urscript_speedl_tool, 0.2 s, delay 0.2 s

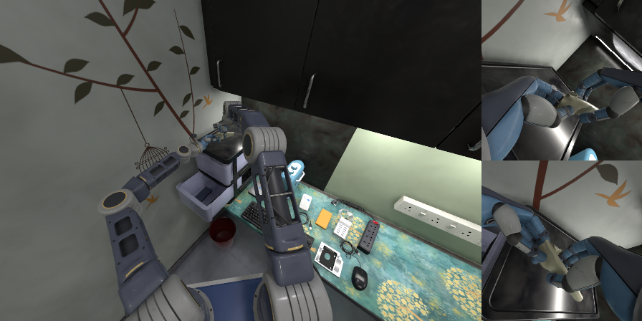R -93 475 763, 0 100 1, -44 -1 90, 14, tips 13 27 104, 17 55 105, 3 52 105, -11 52 102. L -123 483 752, 96 0 26, 26 -16 -95, 0, tips 14 -38 102, 18 -50 105, 3 -48 104, -11 -45 102. Camera 999, 0 65 76, 100 0 0

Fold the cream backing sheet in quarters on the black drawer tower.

speedl(in_tool([-0.008, -0.004, -0.056, 0.00, 0.00, 0.04]), a=5) # right
rq_move(188) # right
set_thumb([0.000, -0.031, 0.000]) # right
set_index([0.000, 0.015, 0.000]) # right
set_middle([0.000, 0.036, 0.000]) # right
set_ring([0.000, 0.035, -0.003]) # right
speedl(in_tool([0.000, 0.000, 0.000, 0.00, 0.00, 0.00]), a=5) # left
rq_move(255) # left
set_thumb([0.000, 0.000, 0.000]) # left
set_index([0.000, 0.000, 0.000]) # left
set_middle([0.000, 0.000, 0.000]) # left
set_ring([0.000, 0.000, 0.000]) # left
